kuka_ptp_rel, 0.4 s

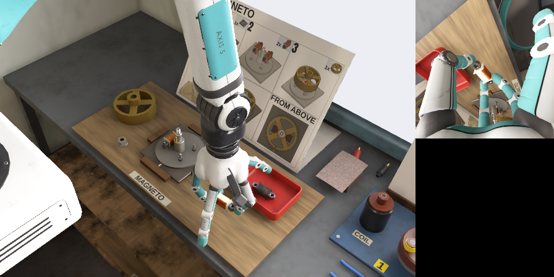R joints 13 47 122 -1 10 -109, 447 -89 85, 0 0 -100, -12 99 0, 40, tips 0 -41 147, 106 -34 134, 14 17 147, -13 16 147, -111 -36 130. Torso joints 849. Camera 40 -462 817, 49 50 -71, 70 -71 -1

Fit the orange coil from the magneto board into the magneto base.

PTP_REL {A1 -3.26, A2 -3.96, A3 1.08, A4 -0.45, A5 2.80, A6 -7.32}
GRIP(24.6)
